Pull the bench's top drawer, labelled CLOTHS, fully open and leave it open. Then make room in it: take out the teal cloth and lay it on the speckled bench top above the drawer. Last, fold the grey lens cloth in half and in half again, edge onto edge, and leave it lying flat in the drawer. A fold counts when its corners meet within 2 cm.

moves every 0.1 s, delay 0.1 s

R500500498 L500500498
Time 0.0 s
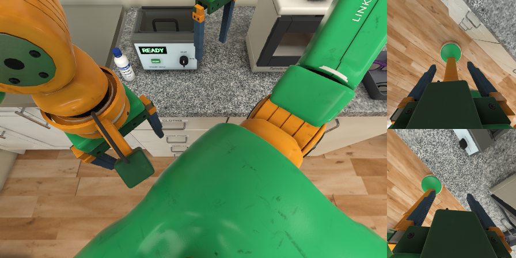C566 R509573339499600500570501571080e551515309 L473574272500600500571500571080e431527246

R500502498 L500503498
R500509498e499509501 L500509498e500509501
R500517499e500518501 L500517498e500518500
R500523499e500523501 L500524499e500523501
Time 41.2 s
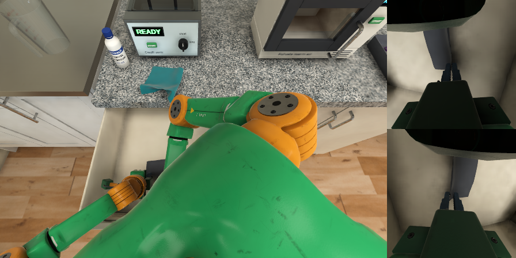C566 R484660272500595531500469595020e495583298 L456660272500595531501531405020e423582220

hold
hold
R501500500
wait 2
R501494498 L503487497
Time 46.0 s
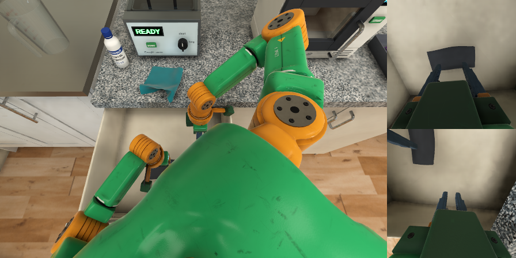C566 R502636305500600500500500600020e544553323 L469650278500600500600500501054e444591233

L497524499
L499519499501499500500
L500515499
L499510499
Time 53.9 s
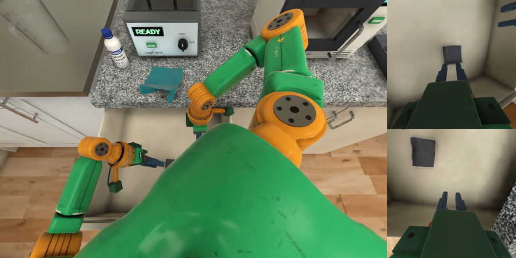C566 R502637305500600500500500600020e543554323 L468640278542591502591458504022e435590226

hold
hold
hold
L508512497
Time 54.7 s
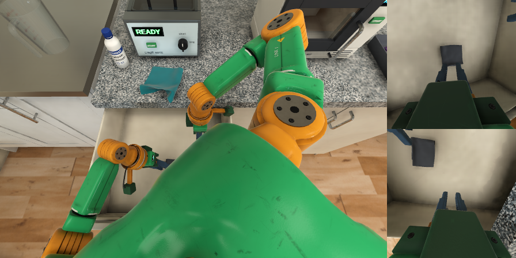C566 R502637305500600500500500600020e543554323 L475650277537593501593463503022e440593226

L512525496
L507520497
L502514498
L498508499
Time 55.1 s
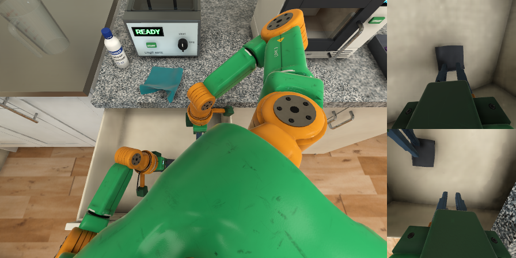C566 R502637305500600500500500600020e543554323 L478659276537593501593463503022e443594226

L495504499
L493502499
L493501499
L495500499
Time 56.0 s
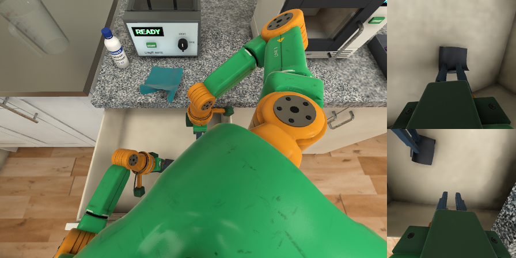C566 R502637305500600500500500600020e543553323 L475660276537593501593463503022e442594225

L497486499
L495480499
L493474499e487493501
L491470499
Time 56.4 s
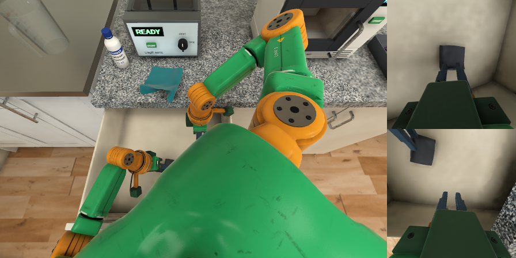C566 R502637305500600500500500600020e543554323 L474652276537593502593463503022e438592225

L489468499
L490469498
L494481498
hold
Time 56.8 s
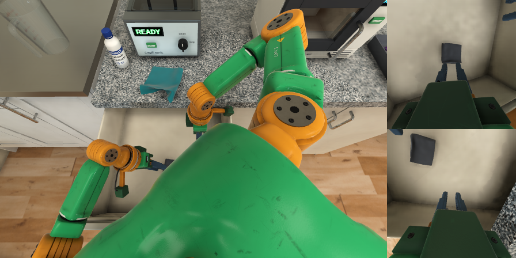C566 R502637305500600500500500600020e543554323 L469639276537593502593463503022e434590225

L501499499
hold
R499501497500500500480 L501501499
R490507485500499503500 L503508499
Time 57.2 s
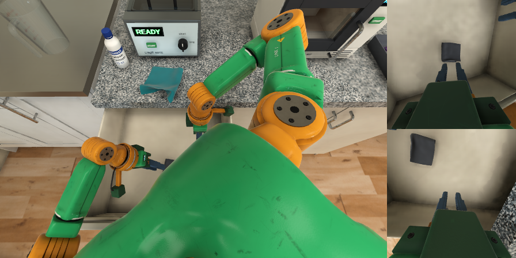C566 R502637305500600500500500600016e543554323 L469639276537593502593463503022e434590225

R481515473500498506500 L506515499
R477518467500498507500 L508518500
R477517466500498508500 L508518500
R480515465500498509500 L508518500
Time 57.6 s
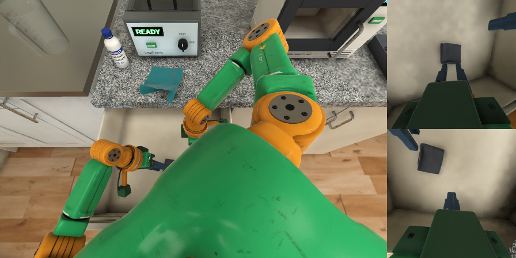C566 R494643294492600500498500600000e532563324 L472645276537593501593463503022e437591226

R484513464499499510500 L508518499
R488509463499499511500 L508517499
R492506463499499512500 L507516499
R493506463499500512500e497526485 L504514499
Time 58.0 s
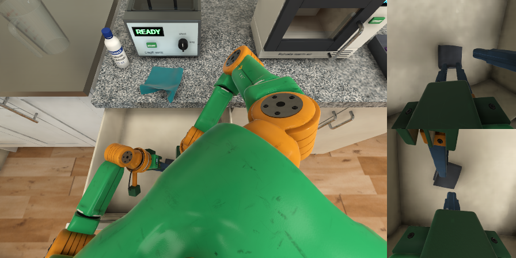C566 R487648279477597500496499600000e527575318 L476653276537593501593463503022e441593226

R493507465498500512500e497524483 L502511500
R489510472499499510500 L501508500
R486513481499499506500 L500507499
R484515489499500504500 L500506499
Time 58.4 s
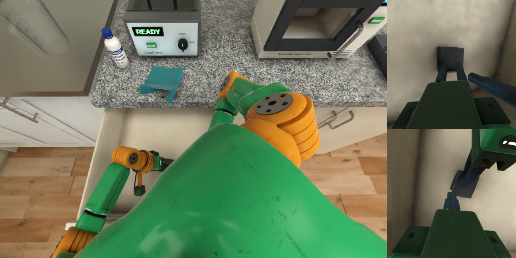C566 R483653267463593499496499600000e524585311 L476658277537593501593463503022e442594227

R485515494500500503500 L500506499
R491510497 L500504499
hold
hold
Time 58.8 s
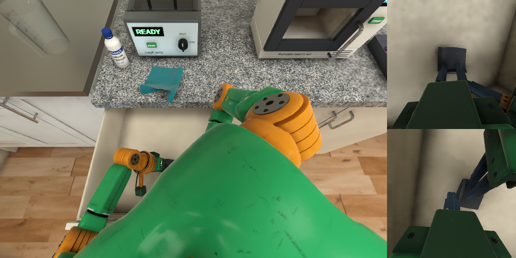C566 R478658265460592499497500600000e522587309 L476660276537593501593463503022e443594227

hold
hold
R500500499
R501502500
R502506503
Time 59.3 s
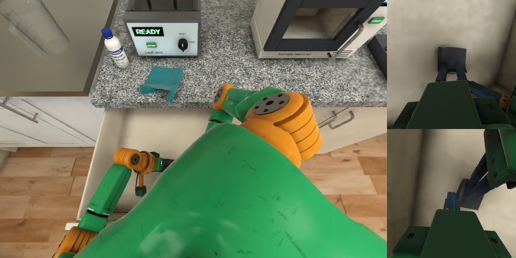C566 R478658265460592499497500600000e522587309 L476660276537593501593463503022e443594227

R502507505
R501506505
R501505504
R501506502
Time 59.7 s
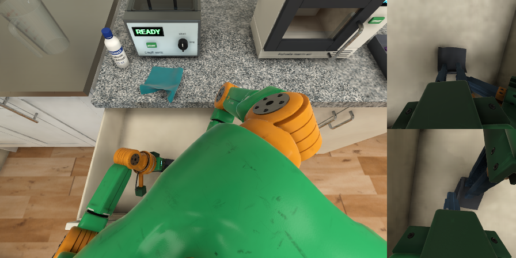C566 R479660267460592499497500600000e524586309 L476660276537593501593463503022e443594227

R500505500
R500502499
R500502499
hold
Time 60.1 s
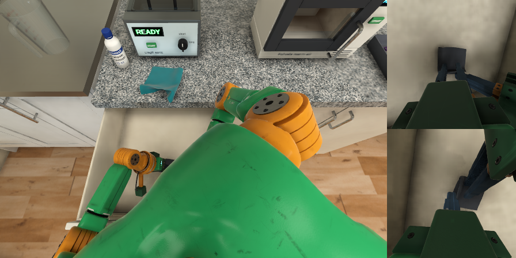C566 R479662267460591499497500600000e524587309 L476660277537593501593463503022e443594227

hold
L498500500
L496500500
L495500499
L495500499
L495500500
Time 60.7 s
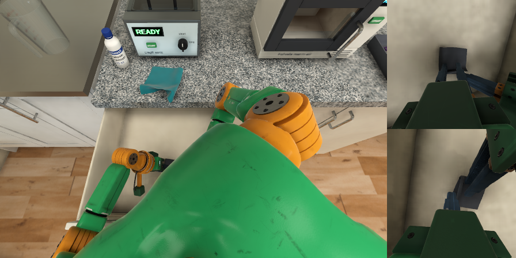C566 R478662267460591499497500600000e524587309 L475660277537593502593463503022e442594227

L495500500
hold
hold
hold
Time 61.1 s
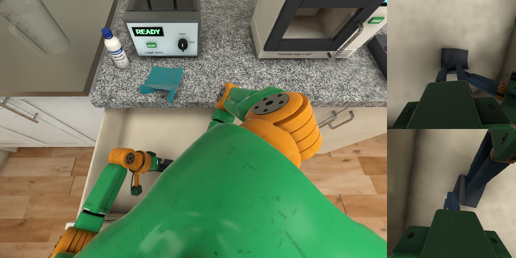C566 R479662267460591499497500600000e524587309 L473660277537593501593463503022e441593227

L500497498
L499493496
L499491495
L500491494
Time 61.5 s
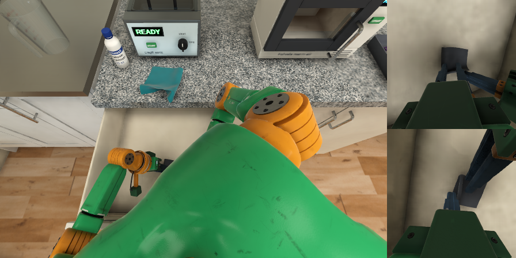C566 R478662267460591499497500600000e524587309 L473658276537593502593463503022e440593225

hold
L501499498
hold
hold
hold
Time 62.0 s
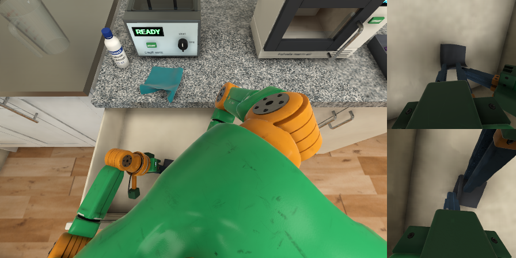C566 R479662267460591499497500600000e524587309 L473656275537593501593463503022e439593225

hold
hold
L500500500
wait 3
R500498497
R501494495
R502493490
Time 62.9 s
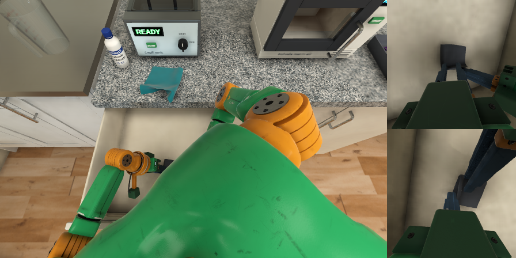C566 R479661267460592499497500600000e524587309 L473656275537593502593463503022e440593225

R503493486e495503496
R506488487500500499500
R510482490500500497500
R512477493500500495500
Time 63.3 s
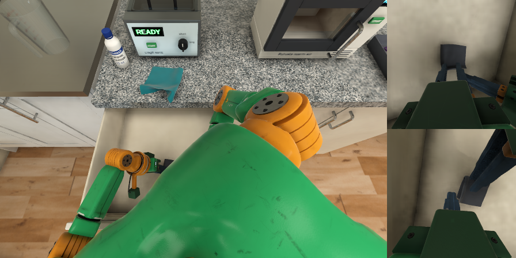C566 R481656262461592499497500600000e523588308 L473656275537593502593463503022e440593225

R512475497500500494500
R508484499
R503495499500500498500
hold
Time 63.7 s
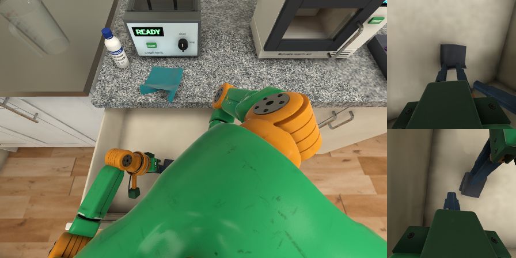C566 R485648261467594498496500600000e522587309 L473656275537593502593463503022e440593225

hold
R517495511501500496540 L501500499500500500512
R532489524501500491540e518479521 L501499499500500501500
R529492535501501488540e517470526 L503499499501504507500
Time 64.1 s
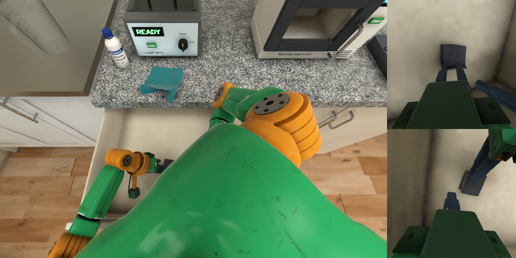C566 R490646264471596499496500600019e526582314 L473656275537593501593463503034e440593225

R519498542501503486520 L505498497501508513500
R512498545501503485500 L506497496501509516500
R509496546501502487500 L505497496501510516500
R508491544501502491500 L505498496501510516500
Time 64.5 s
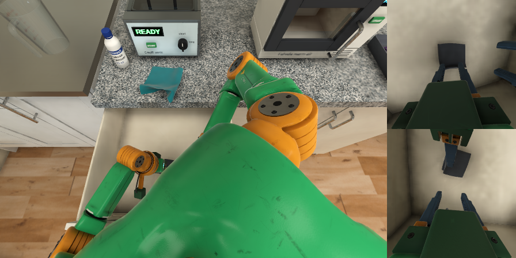C566 R498644282491600499498500600050e533568322 L475655274518598500598482492034e443593228

R508487540501501495500 L505499497501509515500
R507485539501501496500 L504503495501506510500
R507486536501501497500 L501508494
R504491522 L499510493
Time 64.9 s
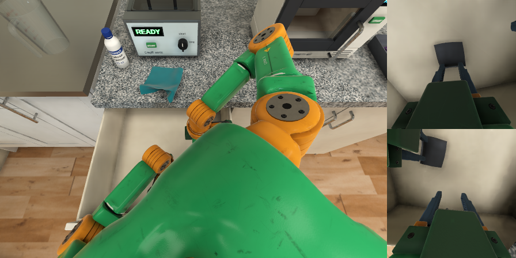C566 R501639300499600499500501600050e543557323 L477656272500600500598500481034e446594230

R501496507501500499500 L499510493500500500500
R499499500 L499509494
L499509495
L500508496
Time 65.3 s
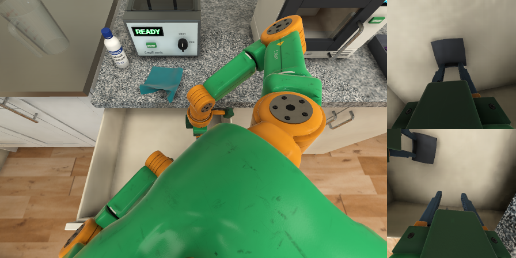C566 R502637303500600500500500600050e544556323 L476660270500600500598500481034e447595229

L500507497
L500505498
hold
hold
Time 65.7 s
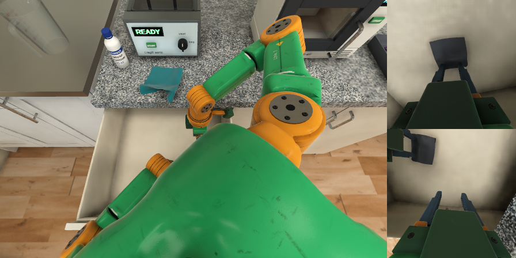C566 R502637303500600500500500600050e543556323 L476662270500600500598500481034e447595228

L500498498
L500494498
L499490500
L497486501
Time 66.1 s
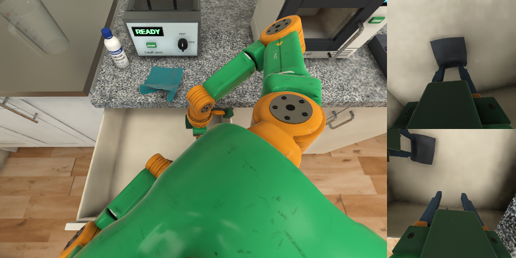C566 R502637303500600500500500600050e544556323 L476660270500600500598500481034e446595228

L492477506
L486469511
L483466514
L481464515
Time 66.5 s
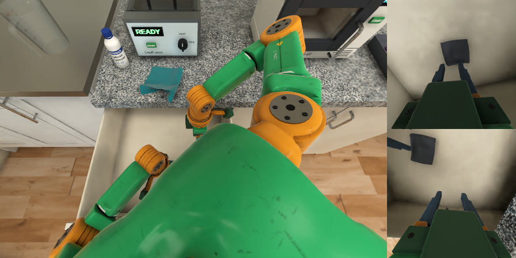C566 R502637303500600500500500600050e544556323 L471648274500600500598500481034e442591231

L482464515e487482517
L483467513e484478518
L490480507e489484512
L496493502
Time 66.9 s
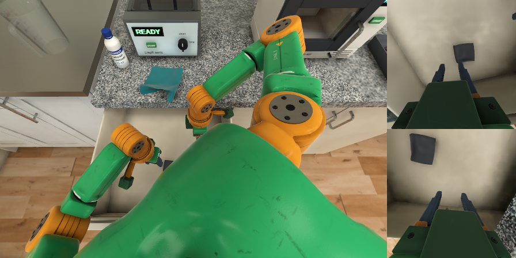C566 R502637303500600500500500600050e544556323 L465635279500600500598500481034e437584237

hold
hold
R494482500500500500520 L493484498500500500536e490489504
R488464501 L486468497e480477506
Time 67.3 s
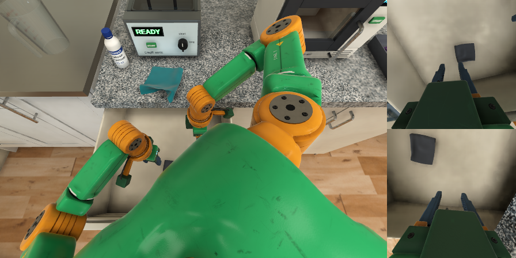C566 R501634304500600500500500600051e544555323 L463632280500600500598500481040e434582238

R486458502 L483462497e478472506
R485458501 L482462497e479468506
R485458501 L483462497e480466504
R487461501 L485464497e483467502
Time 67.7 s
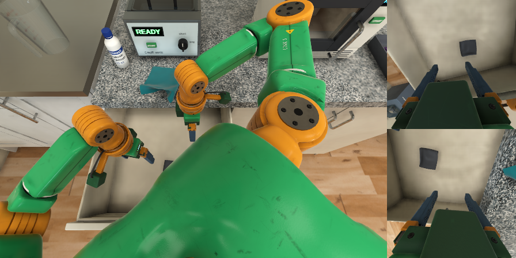C566 R495615305500600500499500600070e541547324 L456615279500600501598500481070e425569240

R492476500 L491478497e491480501
R497492499 L497493498e498493501
hold
hold
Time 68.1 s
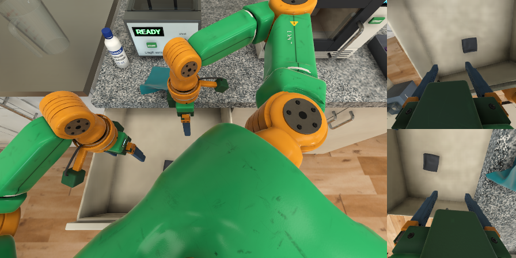C566 R493609305500600500499500600070e540545325 L454610278500600500598500481070e423564240

L496513483500497497500e488500484
L492526467500493494500e477502465
L490531460499492493500e479508457
L491531459499492493500e486512455
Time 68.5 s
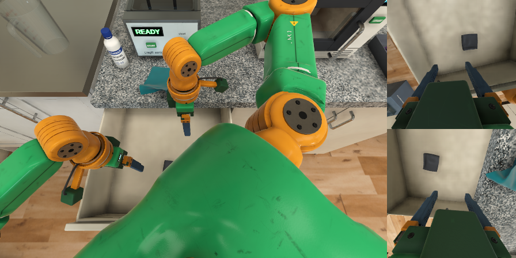C566 R493609305500600500499500600070e540545324 L451619268507600500599493489070e416565227

L492531461499492493500e491514452
L493531462498492493500e497514452
L493528465498494495500
L494525468499497498500
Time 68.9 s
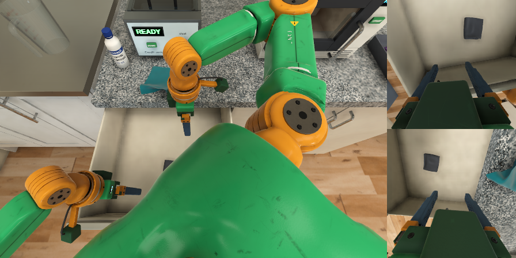C566 R493609305500600500499500600070e540545325 L447632253517599501599483500070e414571207

L494522472
L495519476499500500500
L498512482
L500504487
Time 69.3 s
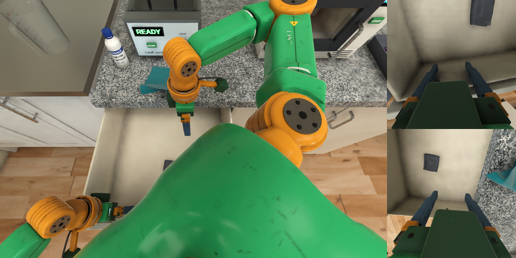C566 R493609305500600500499500600070e540545325 L445640243517598501598483501070e415571198

L500500490
L500500492
L500500494
hold
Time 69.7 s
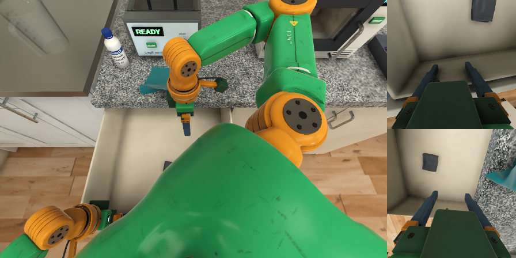C566 R493609305500600500499500600070e540545324 L445640240517599500599483501070e415570193

hold
L501500500
L501500503
L500500504
R501500500
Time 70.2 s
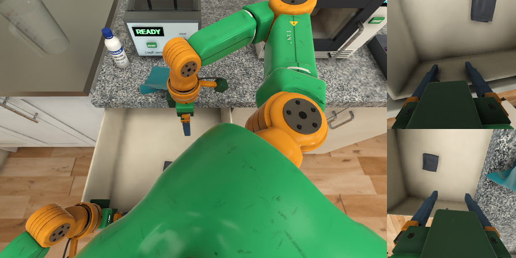C566 R493609305500600500499500600070e540545325 L445640241517599500599483501070e415570196

hold
hold
hold
R501498499
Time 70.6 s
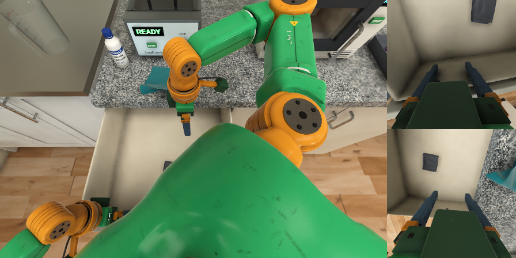C566 R493609305500600500499500600070e540545325 L445640241517599500599483500070e415570196

R501496499e500494500 L500501499e501497500
R500493499e499490500 Le501495500
R500490499e499489500 Le502493501
R501488499e500488500 Le502492501
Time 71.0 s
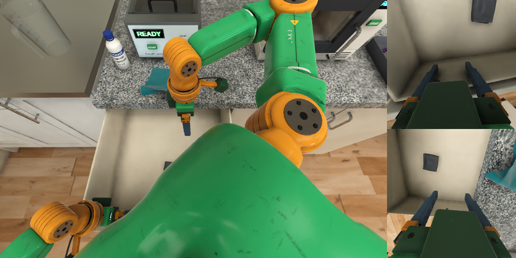C566 R493609305500600500499500600070e540544325 L445644241517599500599483500070e415572196

R501486499e500485500 Le503491501
R500483499e500483500 Le503490502
R500482499e500482500 L501500499e503489502
R501481500e500481500 Le504489502
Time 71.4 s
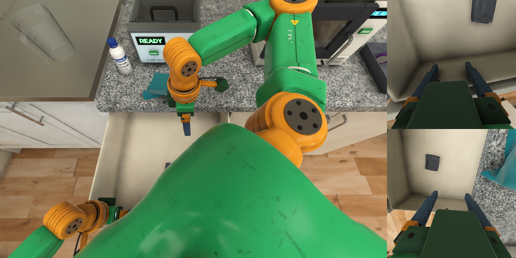C566 R493609305500600500499500600070e540544325 L445651241517599500599483501070e417574197

R501479500e500480500 Le504488503
R500479499e500480500 Le504488503
R500479499e500480500 Le505488503
R501479499e500480500 Le505487504
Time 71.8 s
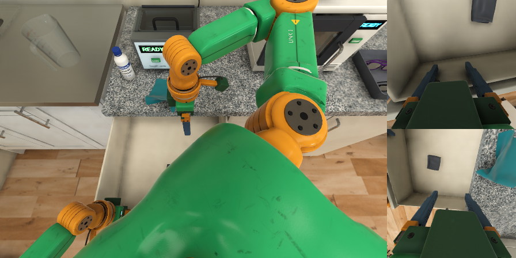C566 R493608305500600500499500600070e540544325 L445659241517598500598483501070e419578198

R501480499e500479500 Le505487504
R500482499e499480500 L500499499e505488504
R500483499e499482500 Le505488504
R501485499e500484500 L500499499e505489504
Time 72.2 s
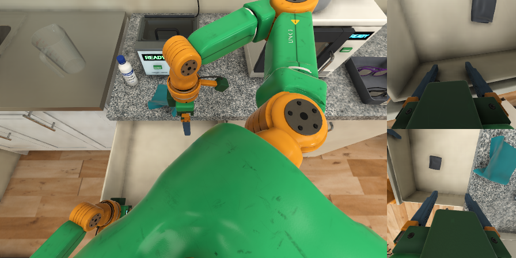C566 R493609305500600500499500600070e540544325 L445668241517598500598483501070e421582200

R501487499e500487500 Le505492503
R501489499e500490500 Le503494502
R500492499e500492500 Le502495502
R500495499e499495500 L500499499
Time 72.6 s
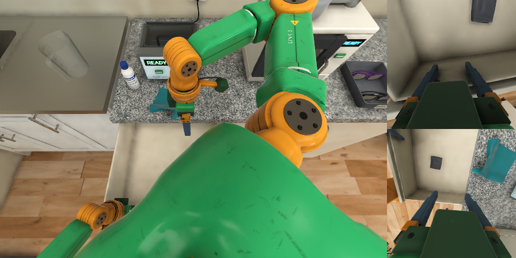C566 R493609305500600500499500600070e540544325 L445673241517599500599483501070e423584202

hold
hold
hold
L501499496
L501499493
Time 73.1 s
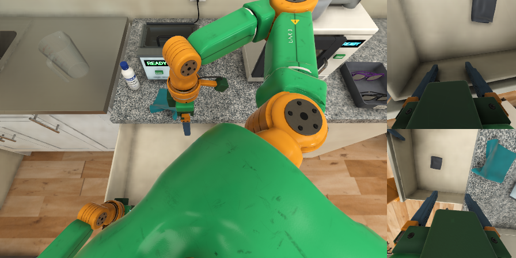C566 R493609305500600500499500600070e540544325 L445673241517599500599483501070e423584201

L501500492
L500500491
L500500490
hold
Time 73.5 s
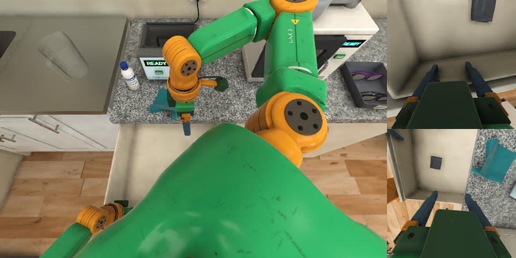C567 R493609305500600500499500600070e540544324 L445673239517599501599483501070e422583199

hold
L500498500
L500494510
L501483521501500502500
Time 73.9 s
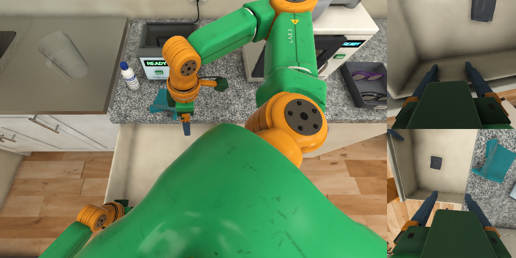C566 R493608305500600500499500600070e540544325 L445672242517599500599483501070e422583202

L502474526500500504500
L503467527500500505500
L504464526500501506500
L503462524501501506500
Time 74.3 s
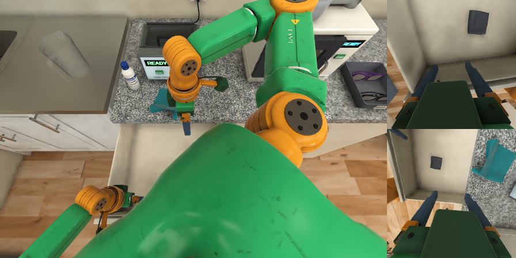C566 R493609305500600500499500600070e540544324 L446658253510600500600490500070e421582208

L503462523501500506500
L503462522500499506500
L503463522500500506500e500488529
L502477514
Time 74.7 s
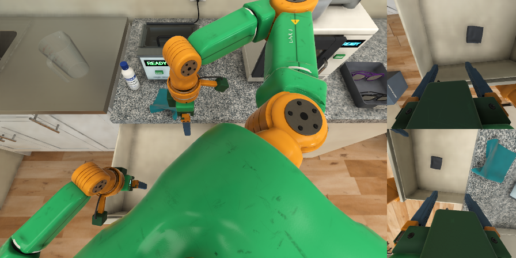C566 R493609305500600500499500600070e540544325 L447642263501600500600499500070e420578219

L501493504500500501500
hold
hold
hold
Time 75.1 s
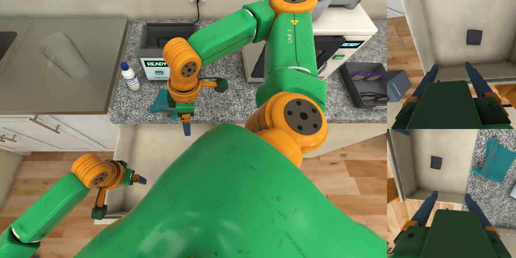C566 R493609305500600500499500600070e540544325 L447640264500600500600500500070e420578221

hold
hold
hold
hold
hold
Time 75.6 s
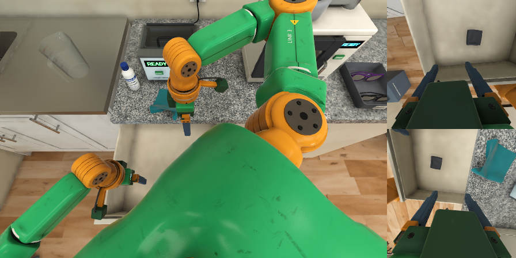C566 R493609305500600500499500600070e540544324 L447640264500600500600500500070e420578221

hold
hold
hold
hold
